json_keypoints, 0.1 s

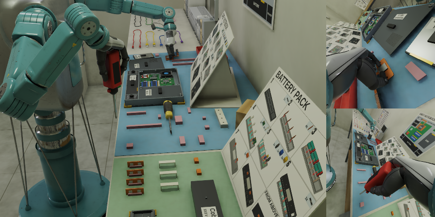R 335 -395 238, -2 15 -99, 62 78 10, 35, tips 16 13 124, 22 63 126, 3 64 125. L 545 380 1, 9 1 -100, 1 100 1, 8, tips 18 -30 106, 18 -63 107, 6 -44 70. Base. Camera 451 -1414 624, 2 89 -45, 100 -5 -5
{"right": {"points": [338.1, -413.1, 357.1, 318.0, -416.9, 235.6, 352.4, -373.8, 241.3], "thumb": [15.5, 13.0, 124.2], "index": [21.6, 63.3, 125.5], "middle": [3.5, 63.6, 125.2]}, "left": {"points": [535.0, 379.2, 120.5, 545.6, 393.9, 1.1, 545.4, 365.8, 0.9], "thumb": [17.7, -30.1, 106.1], "index": [18.3, -63.0, 107.1], "middle": [6.1, -43.6, 70.4]}, "base": [0.0, 0.0, 0.000]}

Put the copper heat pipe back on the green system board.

{"right": {"points": [338.2, -412.7, 358.2, 322.7, -410.7, 237.6, 347.7, -379.3, 241.6], "thumb": [20.1, 57.0, 110.2], "index": [19.6, 35.4, 112.5], "middle": [4.4, 48.2, 118.1]}, "left": {"points": [534.3, 379.6, 120.5, 544.7, 390.5, 1.1, 544.6, 370.5, 0.9], "thumb": [18.5, -40.9, 101.0], "index": [19.9, -51.9, 102.1], "middle": [6.1, -43.5, 68.2]}, "base": [0.1, -0.3, 0.000]}
